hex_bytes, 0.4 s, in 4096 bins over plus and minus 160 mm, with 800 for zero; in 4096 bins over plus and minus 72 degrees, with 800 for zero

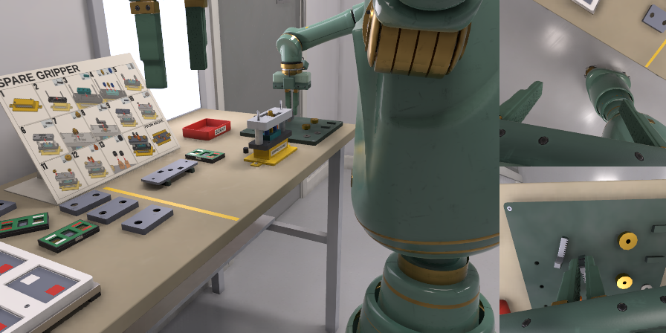R 119 360 1432, 0 100 0, 95 0 -32, 9. L -84 78 533, 0 100 0, 26 0 97, 110. Base. Camera 400, -1 35 94, 100 4 0

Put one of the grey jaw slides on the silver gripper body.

5F284844C7FB80983CFFF800800800800800800000800800800
